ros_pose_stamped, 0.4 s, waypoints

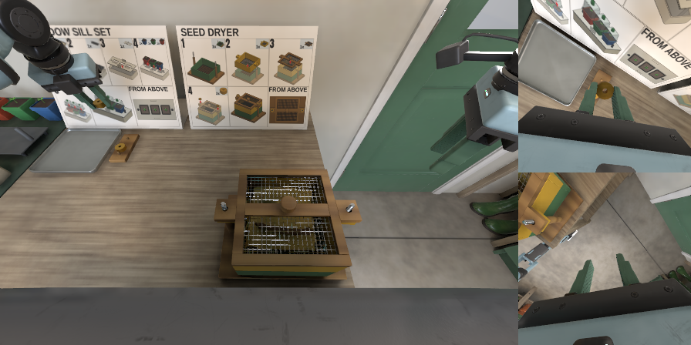R 411 -310 213, 0 0 -100, 86 -52 0, 42. L 657 441 154, 28 9 -96, 33 -95 0, 27. Base. Head 0 54. Camera 204 0 448, 59 0 -81, 0 -100 0
right_pose: {position: {x: 0.4110, y: -0.3097, z: 0.2126}, orientation: {x: -0.870, y: -0.492, z: -0.001, w: 0.001}}
right_gripper: {position: 0.0424}
left_pose: {position: {x: 0.6567, y: 0.4410, z: 0.1535}, orientation: {x: -0.975, y: -0.164, z: -0.147, w: 0.023}}
left_gripper: {position: 0.0271}
base: {forward: 0.0000, left: 0.0000, turn_left: 0.000}
head: {pan: 0.001, tilt: 0.942}

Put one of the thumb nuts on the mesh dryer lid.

right_pose: {position: {x: 0.4110, y: -0.3098, z: 0.2125}, orientation: {x: -0.870, y: -0.492, z: -0.001, w: 0.002}}
left_pose: {position: {x: 0.6226, y: 0.3718, z: 0.2011}, orientation: {x: -0.990, y: -0.067, z: -0.127, w: 0.016}}
left_gripper: {position: 0.0000}
